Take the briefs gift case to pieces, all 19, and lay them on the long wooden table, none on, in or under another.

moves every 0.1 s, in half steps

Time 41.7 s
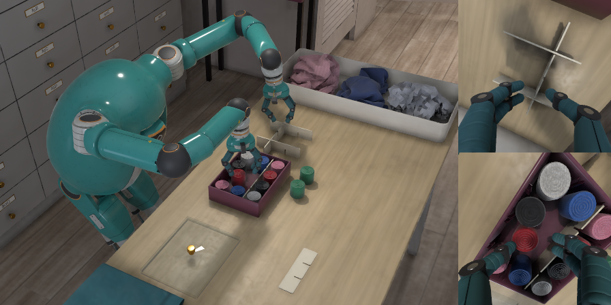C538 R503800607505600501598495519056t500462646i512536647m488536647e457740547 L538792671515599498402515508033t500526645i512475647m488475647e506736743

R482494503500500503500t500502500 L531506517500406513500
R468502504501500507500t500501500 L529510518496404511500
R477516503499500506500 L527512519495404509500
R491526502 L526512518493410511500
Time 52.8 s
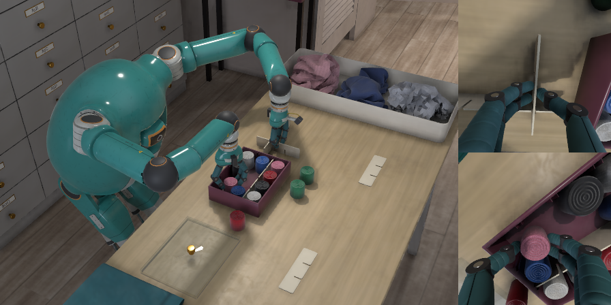C538 R492805597501600500590499544039t500471645i512528646m488527646e449743537 L534806652499600499452498412004t500511645i512491647m488489647e516742725

R500482500t500514497i500490498m500489498 Lt500495500i500505500m500505500
R500456500t500514496 Lt500500499i500501500m500505500
R499432498 Lt500497498i500503498m500502499
R496416498m500489497 Lt500492496i500507496m500505497
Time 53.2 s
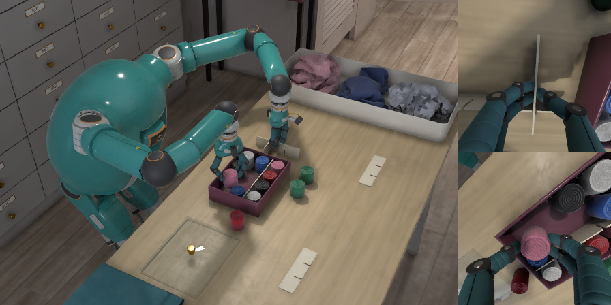C538 R492796597501600500590499544039t500472645i512528646m488527647e448739537 L534806652499600499452498412001t500510646i512493647m488493647e516742725

R484414492501500502500 L500498500t500486494i500510496m500508496
R450446468e456468466 L500490500i500509496m500508496
R416484444e423482443 L500478500i500510496
R399506431 L499464498m500509496
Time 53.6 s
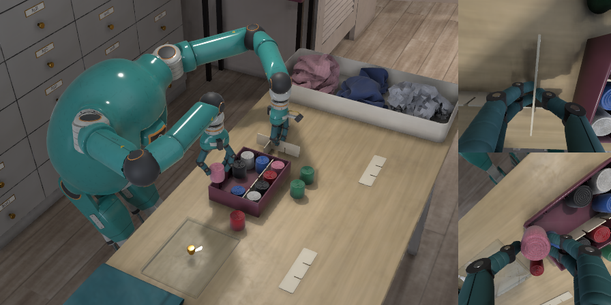C538 R479785589501600501590499544038t500472645i512528646m488527647e439732530 L534803652499600499452498412000t500508645i512493647m488493646e516741725

R400516433 L499456498
R422542449 L500452500
R450568468 L500458500
R477582483 L501474502
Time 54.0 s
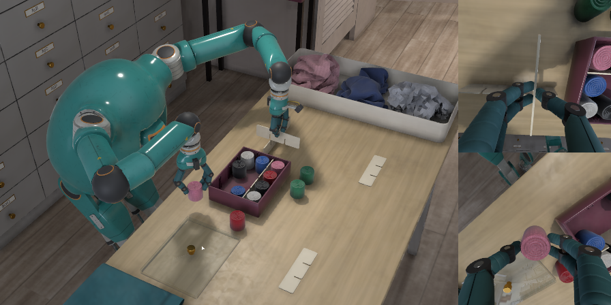C538 R464795579501600501590499544038t500472645i512528646m488527647e421736519 L534794652499600499452498412000t500508645i512493647m488493646e515737725

R494578495
R500558500
R501534502e504512499
R500516500 Le498494501
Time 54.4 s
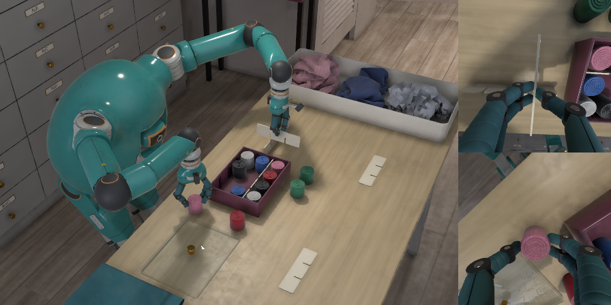C538 R464806579500600501590499544038t500472645i512528646m488527647e421742518 L534794652499600499452498412000t500508645i512493647m488493646e515737725

hold
hold
hold
hold
hold
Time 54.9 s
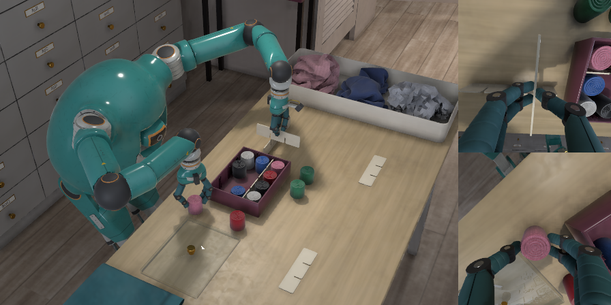C538 R464806579501600501590499544038t500472645i512528646m488527647e421741518 L534793652499600499452498412000t500508645i512493647m488493646e515736725

R500500500t500507499i500495499m500494499 L512474496497492502500
R502502499t500501500i500499500m500499500 L528452491491480505500
Rt500498500i500502500m500502500 L567466481478454507500
R500500500t500497500i500503500m500503500 L602496472466430508500
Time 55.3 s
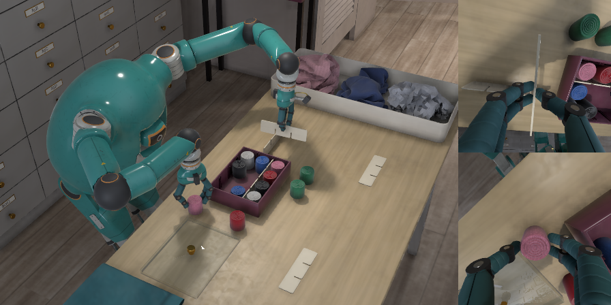C538 R464806579501600501590499544041t500470646i512529647m488528647e421741518 L542787649497599490468489406000t500508645i512493647m488493646e515735724

R500492500t500497500i500504500m500504500 L617512468461420505500
R500480500t500493500i500507500m500508500 L620512465459416499500
R498456501t500495500i500505500m500506500 L617510465458416492500e503516500
R505436506500508500500t500496500 L619510464461416485500
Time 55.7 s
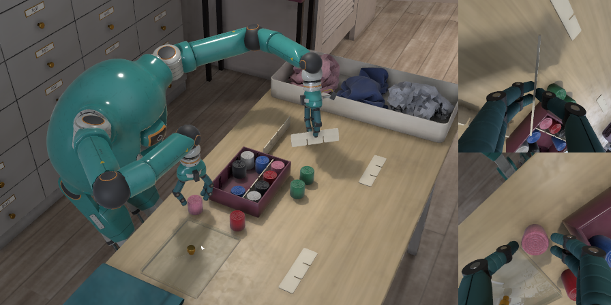C538 R464802579501600501590499544053t500465646i512535647m488535647e420739518 L568789641511592462527461412000t500508645i512493647m488493646e516740723

R526438528502536499500 L616510464463416478500
R550454552502564499500 L613516463466416473500
R567478570499586498500 L601534464474426472500
R576498578500596497500 L581552470479442476500
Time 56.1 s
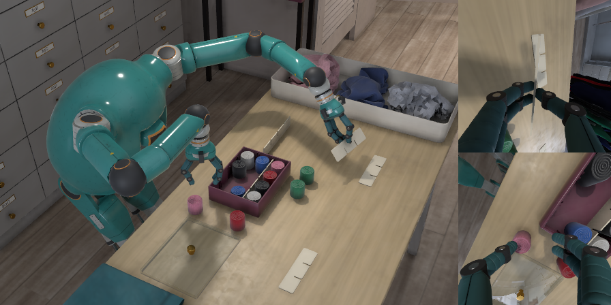C538 R472792586502600500599498511055t500463646i512535647m488536647e434734526 L590791635546579459558439447000t500508645i512493647m488493646e518744717

R578508581500600497500e595488573 L547568479487464483500
R578508581500602497500 L518574491
R577506580499602496500 L503558498499496496500
R573508578499598496500 L500536500
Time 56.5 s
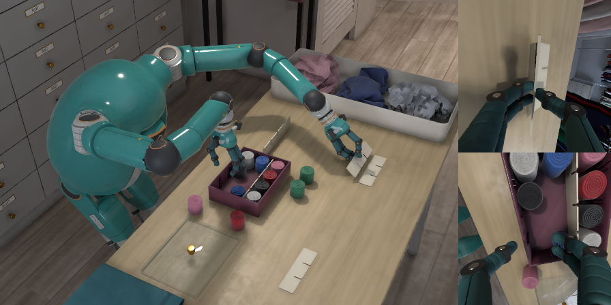C538 R491793606502600497574497433055t500463646i512535647m488536647e453733544 L599806632561571465562430465000t500508645i512493647m488493646e520752711

R560506565499582496500 L499516498
R547506547499560498500
R526502523500534497500
R508500507
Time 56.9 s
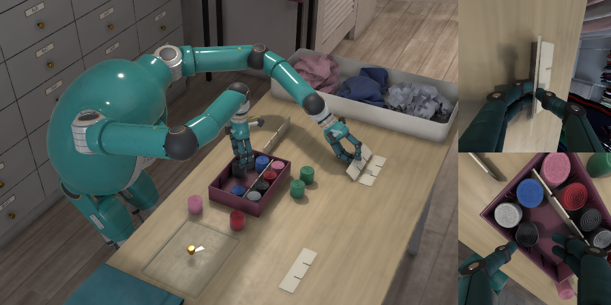C538 R501794617501600495536495407055t500463646i512535647m488536647e462733557 L599808632562571465562429465000t500508645i512493647m488493646e520753711

hold
hold
hold
R503518500 L500502500t500492497i500508497m500507497
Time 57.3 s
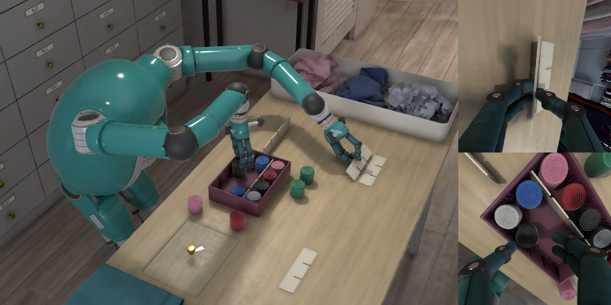C538 R501794616502600495536495407055t500463646i512535647m488536647e461733556 L599808631562571465562429465000t500508645i512493647m488493646e520753711

R506532501 Lt500497499i500503499m500502499
R503530500 Lt500501500i500499500m500499500
R500520500e501502502 Lt500502500i500498500m500498500
R501512494 L497500502t500503500i500497500m500497500
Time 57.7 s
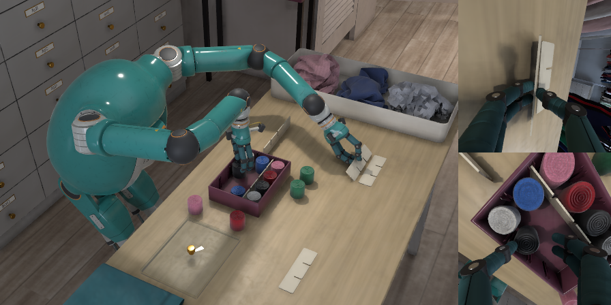C538 R502800616502600495536495407055t500463646i512535647m488536647e462736557 L599809631562571465562429465001t500510646i512492647m488491647e520753711

R504504489 L495502504t500504500i500496500m500496500
R508502478 L492502506t500512500i500487500m500488500
R513502467498500501500 L488498507t500514500i500485500m500486500
R511502469 L479488512
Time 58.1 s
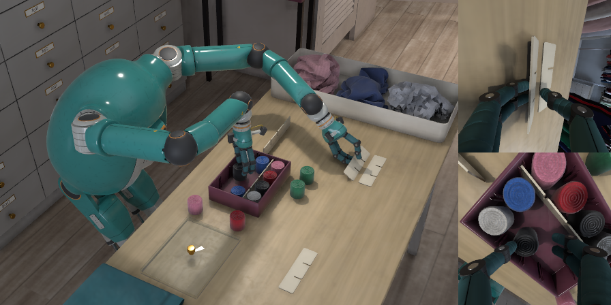C538 R503800612502600496536495407056t500462646i512535647m488536647e461736554 L597808633562571465561429465021t500520646i512482647m488482647e519753713

R509500475 L469472516
R506496485t500502500 L467438520501500502500e493458533
R500492497 L463414521503500508500t500501500e488442534
R490494513503500500500t500502500 L440426534509500518500
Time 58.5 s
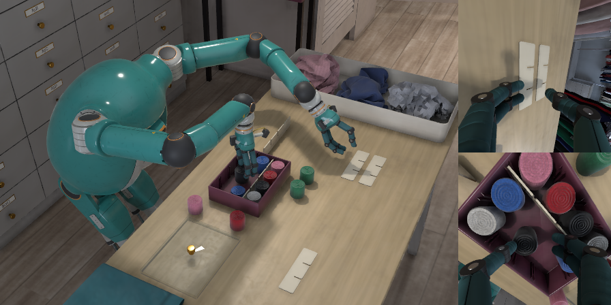C538 R504799609501600495536495407056t500463646i512535647m488536647e460735553 L590796637560572466563431465033t500526646i512475647m488475647e517745721

R480502523507500502500 L411460549518500529500
R485516517t500500499 L396486558521500537500
R495526506503500500500t500499500 L391502562522500541500
R501526502t500499500 L391510562523500543500e482474532
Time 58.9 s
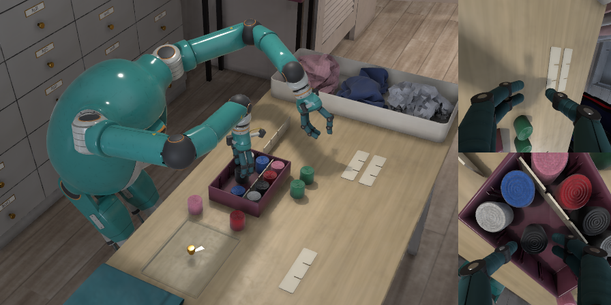C538 R502802613500600499536499407055t500463645i512535647m488536647e460738552 L569792649541588477577453457034t500526646i512475647m488475647e513737730

R500520500 L391512562525500542500
R500510500 L391510562525500542500
L394512559523500543500
L411510549520500535500
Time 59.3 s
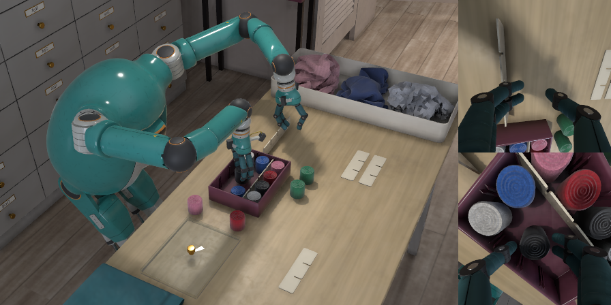C538 R502805613500600499536499407056t500463645i512535647m488536647e460739552 L544794662513599493587486452034t500526646i512475647m488475647e510734736

L434508536515500526500
L465504520508500517500
L488502507
hold
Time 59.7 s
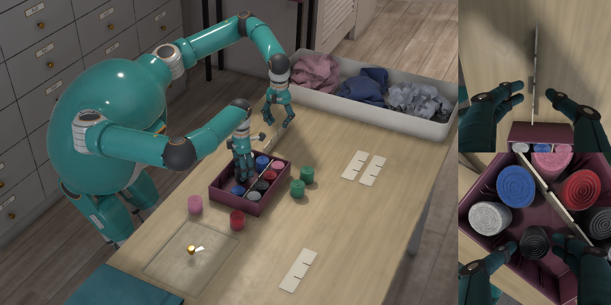C538 R502805613500600499536499407056t500463645i512535647m488536647e460739552 L535795668500600500587500451034t500526646i512475647m488475647e509734738

hold
hold
Rt500505500i500495500m500495500 L500518500502500503500t500495500i500506500m500505500
L500534500505500506500
Rt500505500i500495500m500495500 L500540500505500506500t500495500i500506500m500505500
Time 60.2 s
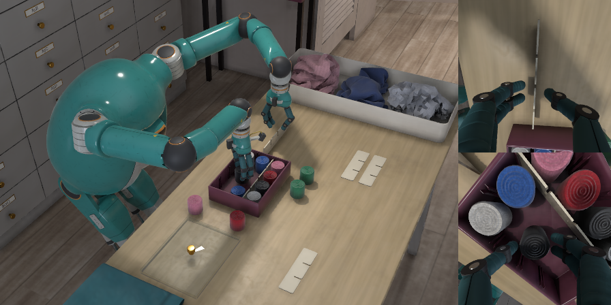C538 R502805613501600499536499407052t500465645i512534647m488534647e460739552 L535798668498600501587502451029t500524646i512477647m488477647e510735737

Rt500505500i500495500m500494500 L500538500502500506500t500495500i500506500m500505500e507508487
Rt500505500i500495500m500494500 L500534500501500504500t500495500i500506500m500505500
Rt500505500i500495500m500494500 L500524500t500495500i500506500m500505500
Rt500501500i500499500m500494500 L500514500t500495500i500506500m500505500
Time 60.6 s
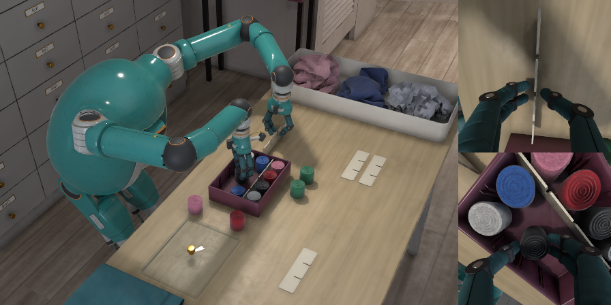C538 R502805613500600499536499407041t500470646i512528647m488528647e460739552 L535806668494600503587506451015t500517646i512485647m488484647e511737735

Rt500505499i500497499m500496499 Lt500495500i500506500m500505500
Rt500510497i500493498m500493498 Lt500495500i500506500m500505500
R500498500t500515496i500490498m500490497 Lt500495500i500506499m500505500
R500492500 Lt500495500i500506499m500505500
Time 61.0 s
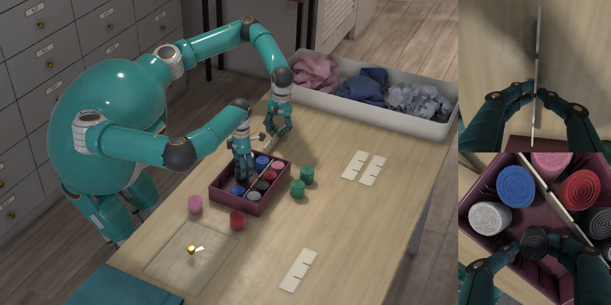C538 R502805613500600499536499407039t500471645i512527646m488527647e460739552 L535807668495600503587506451004t500511646i512492647m488489647e511737735

R500482500t500514496i500490498m500489497 Lt500495500m500505500
R500458500 Lt500500499i500501500m500505500
R500432500 L500498500t500495497i500504498m500503498
R498414497 L500488500t500490495i500508496m500506496
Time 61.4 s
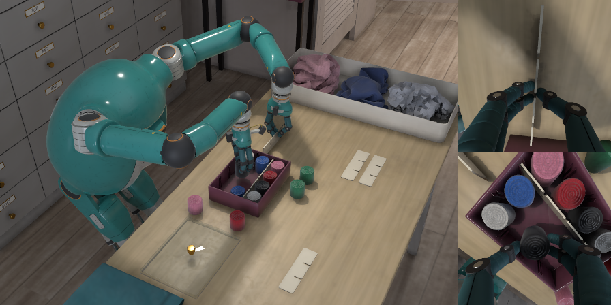C538 R502796612501600499536499407038t500471645i512527647m488527647e460735552 L535806668494600503587506451000t500510646i512493647m488493647e511737735

R492414486e482452493 L500476500t500486494i500511495m500508496e498496501
R472444448e461466459 L500456500m500508496e497484500
R455480409e440488425 L502442499
R446500388 L514436489498500494500
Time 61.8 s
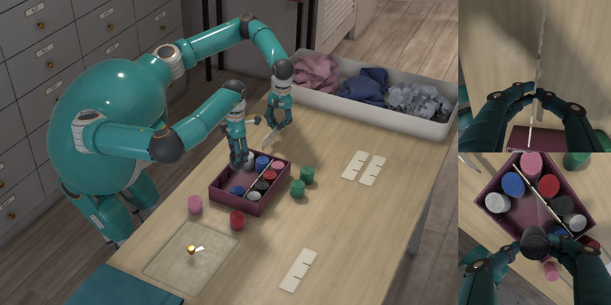C538 R498784605501600499536498407038t500471645i512527647m488527647e451728544 L535799668495600503587506451000t500508645i512494646m488493646e510734735

R445508383 L533444480493500485500
R445510386 L564470465485502471500
R448514394 L592498449478502462500
R461540417 L603510440474500457500
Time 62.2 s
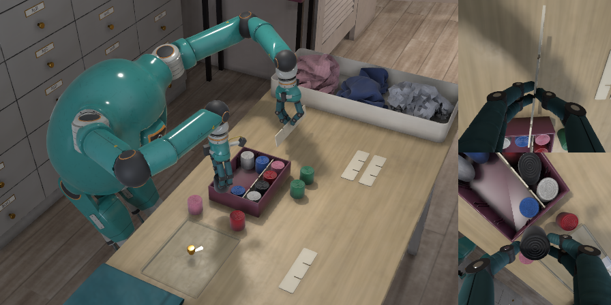C538 R484786577501600499536499407038t500471645i512527647m488527647e432730526 L548791660514599492586484451000t500508645i512494647m488493646e511733733

R474568444e454522470 L606512441475500454500
R489580473 L604514442475500454500
R498578491 L604516442475500454500e513522480
R500558500 L598526444474500457500
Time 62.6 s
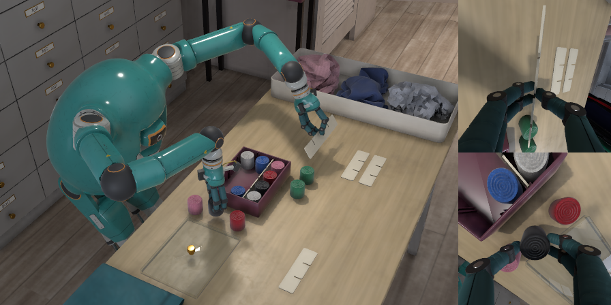C538 R481800570501600499536499407038t500471645i512527647m488527647e426737521 L569793648541588477577453457000t500508645i512494647m488493646e514738729

R500532500 L588536450477500460500
R501512502 L558556468484500472500
L528570484492502486500
R500500500 L511558494497502492500
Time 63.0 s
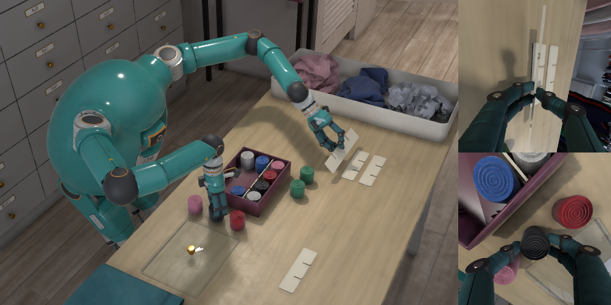C538 R481806570500600499536499407038t500471645i512527647m488527647e426739521 L586804639560572466563431465000t500508645i512494646m488493646e516747724

L503536500
L500516500
hold
hold
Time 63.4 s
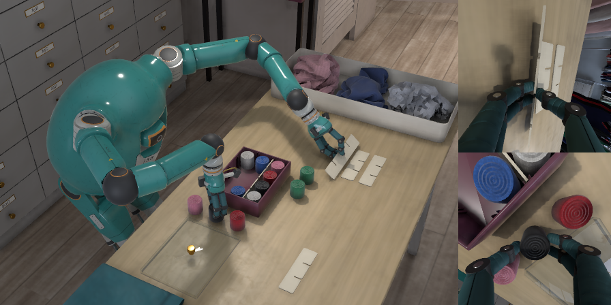C538 R481806570500600499536499407038t500471645i512527647m488527647e426739521 L586808639561571465561429465000t500508645i512494646m488493646e517750724

R500502500t500510498i500492498m500492498 L500502500t500492496i500508496m500506497
Rt500503499i500497499m500497499 L500504500t500497499i500503499m500502499
R500502500t500499500i500501500m500501500 Lt500501500i500499500m500499500
R500500500t500498500i500502500m500502500 Lt500502500i500498500m500498500
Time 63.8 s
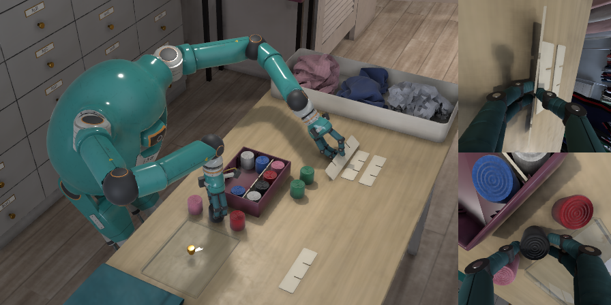C538 R481806570500600499536499407041t500469645i512528647m488528647e426739521 L586809639561571465561429465001t500510645i512493647m488491646e517751724

R500492500t500497500i500504500m500503500 L497500502t500503500i500497500m500497500
R500480500500498500500t500496500i500504500m500504500 L494500502t500504500i500496500m500496500
R500456500500492500500 L491498505t500512500i500487500m500488500
R500440500500480500500t500499500i500502500m500504500 L488498507t500519500i500480500m500481500
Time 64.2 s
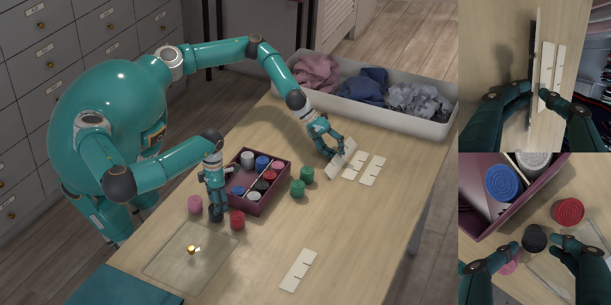C538 R481800570501600499540499408049t500466645i512532647m488531647e426737521 L585809640561571465561429465016t500517645i512485647m488484646e516750725

R498448501500450500500e496474505 L480488513t500522500i500476500m500478500
R498466501500418500500e498484504 L471474518t500516500m500483500
R500480500498402501500e498496501 L467438516501508502500t500509500
R500488500500400503500e500504500 L465416510504520505500e490474520
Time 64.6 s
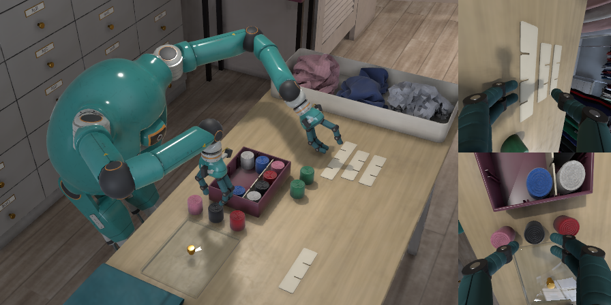C538 R481793570501600499580499440050t500466645i512533647m488533647e425734521 L579802643560571464561430463053t500536646i512465647m488466646e514746731

R500490500500410500500e500502500 L462430504506540508500e480448533
R499494498498424501500 L458466502509560511500
R500492500500430500500 L464470495507566509500
R500500500500430503500 L461496495513570510500
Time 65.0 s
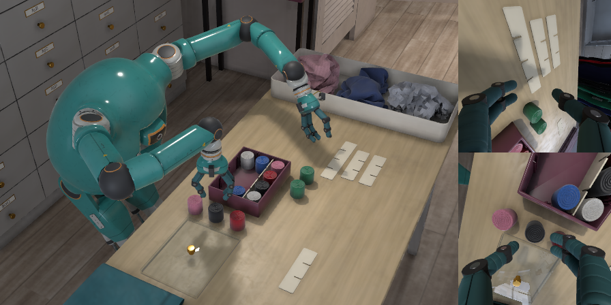C538 R480791570501600500600499504050t500466645i512533647m488533647e425735521 L569791642535578448543437435055t500537646i512464647m488464646e510738737

R502494499500428500500 L463494491513574507500
R500494500500422500500 L457498487513578507500e514506476
R500494500500412500500e500502500 L452500487516588505500
R500494500498402501500 L445500484518596501500
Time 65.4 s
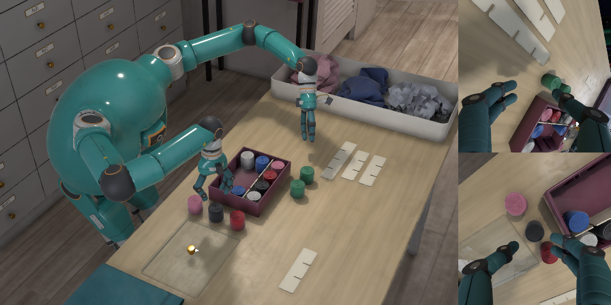C538 R480790570500600501584499554050t500466645i512533647m488533647e425736521 L560791640504584446505446416056t500537646i512464647m488464646e513740732

R500494500497396500500 L444498483520602497500
R500498500500396500500e503504500 L442504484521602494500
R500496500500396500500 L441502482518602491500
R500496500498398501500 L441502482515600486500
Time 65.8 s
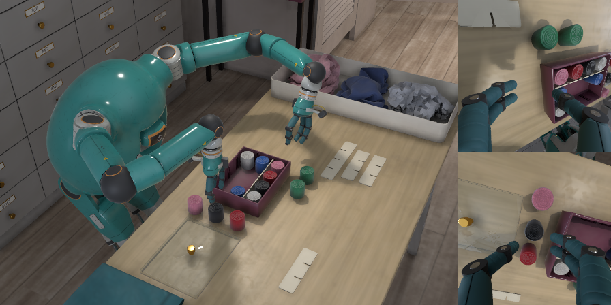C538 R481789570500600501522499597050t500466645i512533647m488533647e425737521 L547792637474591468441459430056t500537646i512464647m488464646e518741716

R500496500498398501500 L441502482512600483500
R500496500500402500500e500502500 L439502484511600481500e504486446
R500498500500416500500 L439502484507602479500e501482456
R500498500499430498500 L438502485501600479500e501488469
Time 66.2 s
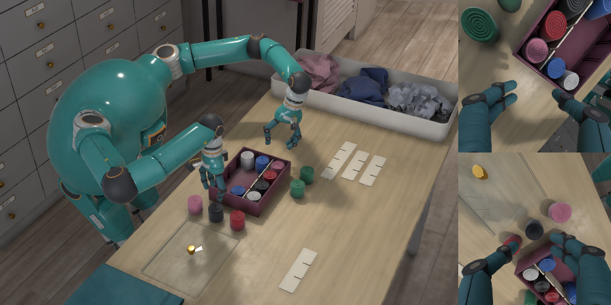C538 R481788570500600500454499589050t500466645i512533647m488533647e426738521 L534792634474597497404474489056t500537646i512464647m488464646e519739705

R500500500499438498500 L436504486497600480500e499490483
R500498500500442500500 L436502486494600479500
R500498500500444500500 L439500486491598482500
R498500501498450501500 L439504486489598486500
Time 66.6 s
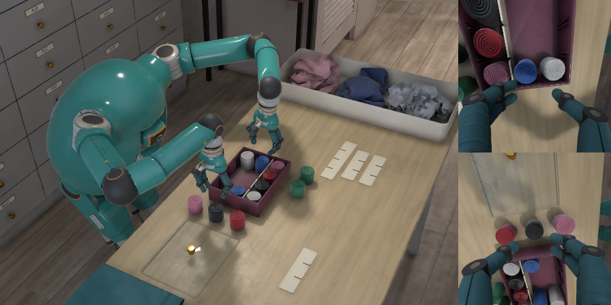C538 R481788570500600500420500559050t500466645i512533647m488533647e426739521 L520793631492600506420490560056t500537646i512464647m488464646e519738702

R500500500500470500500 L443502488486592488500
R501500502 L448502492485582491500
L458502495486570495500
L468502494490552500500
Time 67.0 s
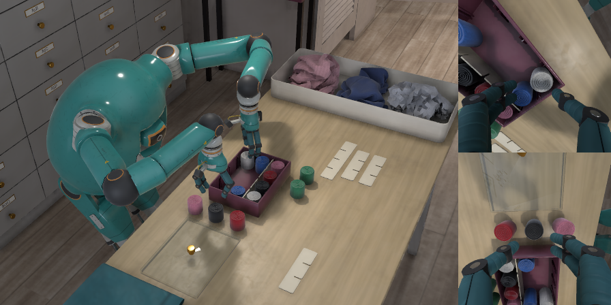C538 R481788570500600501412500548050t500466645i512533647m488533647e426740521 L508793629501600496476504597056t500537646i512464647m488464646e519739705

L485502497496526501500
hold
L500500500500500500500
L500500500500500500500
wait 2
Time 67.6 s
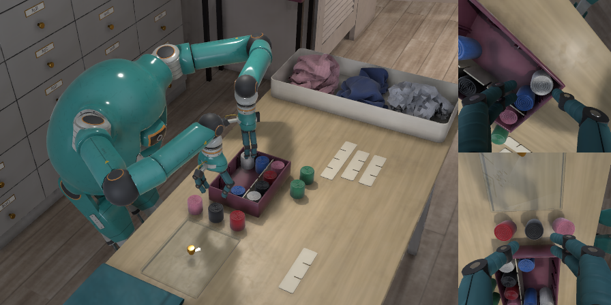C538 R481788570500600500412500548050t500466645i512533647m488533647e426740521 L507793628501600495483505598056t500537646i512464647m488464646e519740705

Rt500506500i500494500m500494500 L500516500
Rt500512500i500488500m500487500 L502532499
Rt500512500i500488500 L500532500
Rt500512500i500488500m500487500 L499522498
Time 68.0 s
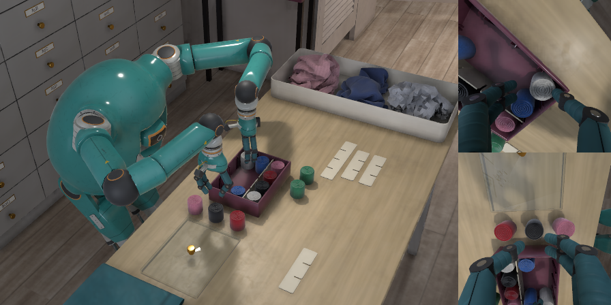C538 R481788570500600500412500548028t500477645i512522647m488523647e426740521 L507799628501600495482505598056t500537646i512464647m488464646e520742705

Rt500503499i500498499m500497499 L499512493
Rt500510497i500492498m500491497 L500504487
Rt500502500i500498500m500498500 L500502474
Rt500508497i500493498m500492498 L502502463
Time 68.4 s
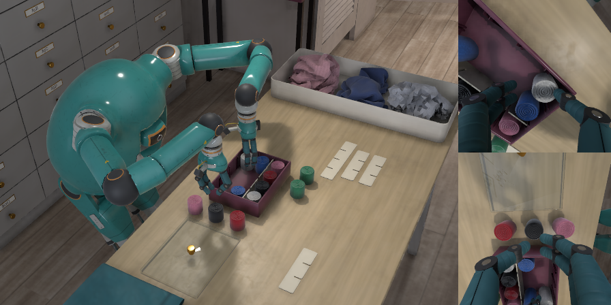C538 R481788570500600500412500548014t500484644i512516646m488516645e426740521 L507800626501600496482504598058t500539646i512464647m488464646e520743702

Rt500499502i500499501m500500501 L502502463
Rt500503499i500497499m500497499 L502502470t500498500
Rt500509497i500493498m500493498 L502494483
Rt500501500i500499500m500499500 L502490499t500498500
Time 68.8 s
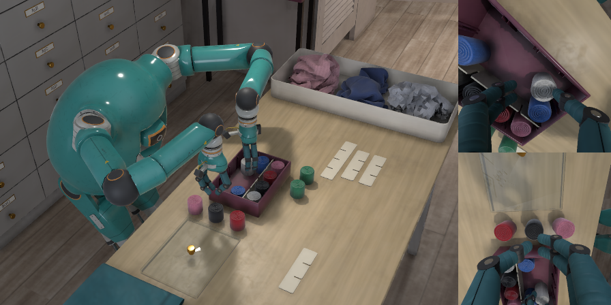C538 R481788570500600500413500548004t500490642i512511645m488511645e426740521 L508799620501600495483505598056t500537646i512464647m488464646e520744696

Rt500504499i500496499m500496499 L505494519503500500500
Rt500494503i500504502m500504502 L506502534507500502500t500500499
Rm500504502 L502516526506500501500t500501500
Rt500495502 L500526510t500501500
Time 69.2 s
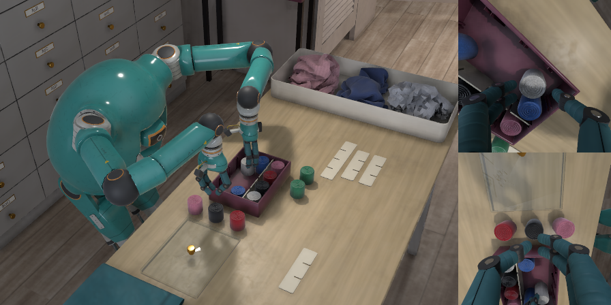C538 R481788570500600500412500548008t500487644i512513646m488512646e426740521 L508800625500600499483501598055t500537645i512464647m488464646e520744699

L500526500
L500520500
L500512500
hold
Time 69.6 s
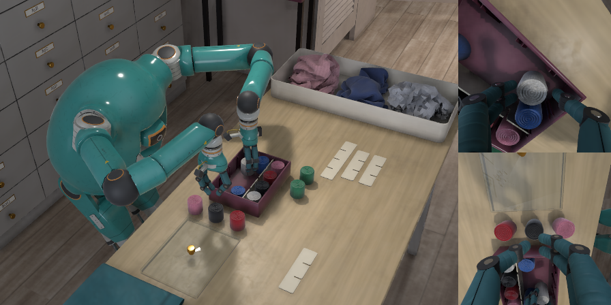C538 R481788570500600500413500548012t500485645i512514646m488514647e426740521 L508804625500600499483501598056t500537645i512464647m488464646e520746699

hold
hold
L496498498t500495500i500505500m500505500
L492498499
Lt500495500i500505500
